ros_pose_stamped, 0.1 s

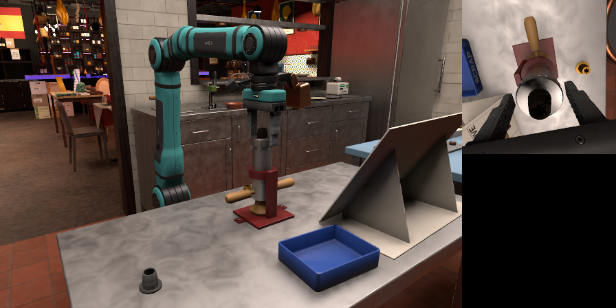R 663 -25 209, 0 0 -100, -100 4 0, 69. Base. Camera 1229 -555 380, -77 58 -26, 61 79 -1
pose: {position: {x: 0.6632, y: -0.0254, z: 0.2093}, orientation: {x: 0.691, y: -0.723, z: 0.000, w: 0.003}}
gripper: {position: 0.0694}
base: {forward: 0.0000, left: 0.0000, turn_left: 0.000}

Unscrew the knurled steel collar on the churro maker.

pose: {position: {x: 0.6631, y: -0.0254, z: 0.2092}, orientation: {x: 0.477, y: -0.879, z: 0.002, w: 0.001}}
